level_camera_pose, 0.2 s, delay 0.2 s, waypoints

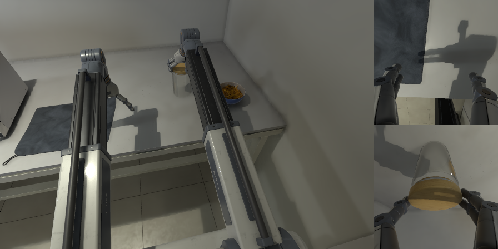R -25 501 839, -15 82 56, -97 0 -26, 93, tips 0 -56 145, 12 54 147, -12 54 147. L -317 569 591, 0 100 0, 98 0 21, 126, tips 0 75 145, 12 -74 147, -12 -74 147. Camera 666, 0 74 67, 100 0 0
R494625460485582556403500474093t500500500i500500500m500500500 L421642398500600500598500521126t500500500i500500500m500500500

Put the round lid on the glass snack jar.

R493626460485582556403500474078t500514500i500489500m500488500
